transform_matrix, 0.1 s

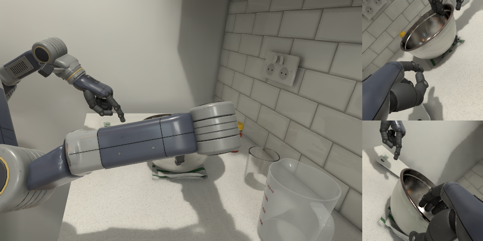R 338 -567 108, 37 23 -90, 66 61 43, 47, tips 15 15 125, 21 78 125, 4 77 125, -12 78 122, -27 80 109. L 382 -284 93, 8 -14 -99, -50 85 -16, 0, tips 33 -78 95, 29 -110 121, 5 -40 64, -10 -37 59, -22 -37 55. Camera -99 -787 371, 84 41 -36, 48 -87 11
right matrix: -0.651 0.665 0.366 0.338 0.756 0.613 0.231 -0.567 -0.071 0.427 -0.901 0.108; gripper: 0.047; thumb: 0.015 0.015 0.125; index: 0.021 0.078 0.125; middle: 0.004 0.077 0.125; ring: -0.012 0.078 0.122; little: -0.027 0.080 0.109
left matrix: -0.862 -0.500 0.085 0.382 -0.507 0.851 -0.139 -0.284 -0.002 -0.163 -0.987 0.093; gripper: 0.000; thumb: 0.033 -0.078 0.095; index: 0.029 -0.110 0.121; middle: 0.005 -0.040 0.064; ring: -0.010 -0.037 0.059; little: -0.022 -0.037 0.055

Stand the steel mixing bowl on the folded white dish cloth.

right matrix: -0.652 0.664 0.366 0.333 0.755 0.613 0.231 -0.571 -0.071 0.427 -0.901 0.143; middle: 0.004 0.077 0.126; ring: -0.012 0.078 0.121
left matrix: -0.862 -0.500 0.084 0.381 -0.507 0.851 -0.140 -0.284 -0.002 -0.163 -0.987 0.093; thumb: 0.032 -0.078 0.094; index: 0.029 -0.109 0.122
